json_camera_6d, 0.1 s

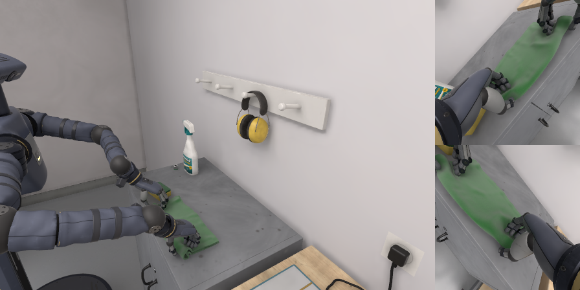R -121 332 816, 0 91 41, 60 -33 73, 38, tips 15 22 124, 20 76 126, 4 75 125, -12 73 122, -28 75 109. L -251 255 997, 3 95 32, -99 8 -13, 24, tips 16 -33 122, 21 -72 125, 5 -72 124, -12 -71 121, -27 -73 109. Camera 645, 0 -92 -39
{"right": {"position": [-0.121, 0.332, 0.816], "rotation": [-0.798, -0.243, 0.551, 0.602, -0.325, 0.729], "gripper": 0.038, "thumb": [0.015, 0.022, 0.124], "index": [0.020, 0.076, 0.126], "middle": [0.004, 0.075, 0.125], "ring": [-0.012, 0.073, 0.122], "little": [-0.028, 0.075, 0.109]}, "left": {"position": [-0.251, 0.255, 0.997], "rotation": [0.146, 0.314, -0.938, -0.989, 0.079, -0.127], "gripper": 0.024, "thumb": [0.016, -0.033, 0.122], "index": [0.021, -0.072, 0.125], "middle": [0.005, -0.072, 0.124], "ring": [-0.012, -0.071, 0.121], "little": [-0.027, -0.073, 0.109]}}

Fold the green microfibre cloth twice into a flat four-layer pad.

{"right": {"position": [-0.121, 0.337, 0.817], "rotation": [-0.798, -0.247, 0.550, 0.603, -0.318, 0.732], "gripper": 0.035, "thumb": [0.015, 0.027, 0.124], "index": [0.021, 0.073, 0.126], "middle": [0.004, 0.074, 0.125], "ring": [-0.012, 0.071, 0.122], "little": [-0.028, 0.073, 0.109]}, "left": {"position": [-0.250, 0.258, 0.998], "rotation": [0.147, 0.313, -0.938, -0.989, 0.074, -0.130], "gripper": 0.023, "thumb": [0.016, -0.032, 0.123], "index": [0.021, -0.070, 0.125], "middle": [0.005, -0.071, 0.125], "ring": [-0.012, -0.069, 0.121], "little": [-0.027, -0.070, 0.109]}}
